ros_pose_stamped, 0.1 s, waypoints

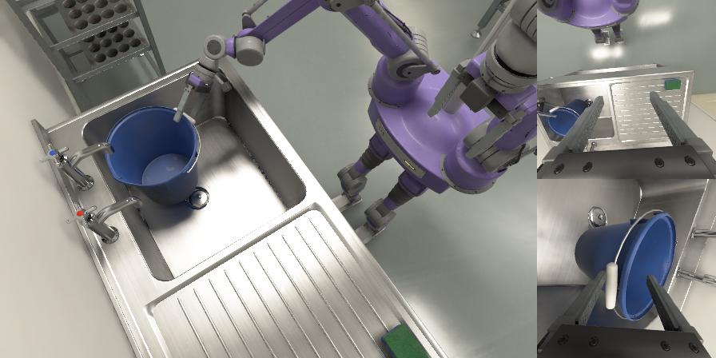R 604 -428 880, 72 28 -64, 60 23 77, 71. L 314 156 1379, 0 0 -100, 0 100 0, 80. Camera 743 260 1901, -23 -33 -92, -85 53 2
right_pose: {position: {x: 0.6038, y: -0.4281, z: 0.8795}, orientation: {x: 0.510, y: 0.748, z: 0.351, w: 0.239}}
right_gripper: {position: 0.0705}
left_pose: {position: {x: 0.3136, y: 0.1562, z: 1.3787}, orientation: {x: 0.000, y: -1.000, z: 0.000, w: 0.000}}
left_gripper: {position: 0.0800}

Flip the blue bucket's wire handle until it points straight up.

right_pose: {position: {x: 0.6076, y: -0.4264, z: 0.9227}, orientation: {x: 0.513, y: 0.746, z: 0.350, w: 0.242}}
right_gripper: {position: 0.0704}
left_pose: {position: {x: 0.3133, y: 0.1564, z: 1.3787}, orientation: {x: 0.000, y: -1.000, z: 0.000, w: 0.000}}
